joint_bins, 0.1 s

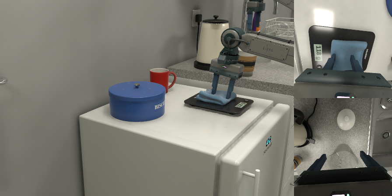R joints 48 0 68 0 -116 0, 724 -240 234, 0 0 -100, 0 -100 0, 110. L joints 22 13 79 11 -93 88, 628 356 48, 14 3 -99, 99 0 14, 47. Torso joints 919. Camera 160 1497 425, 55 -78 -31, -82 -58 -1

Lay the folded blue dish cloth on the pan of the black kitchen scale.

128 128 127 128 128 128 255 128 128 131 128 125 128 110 128
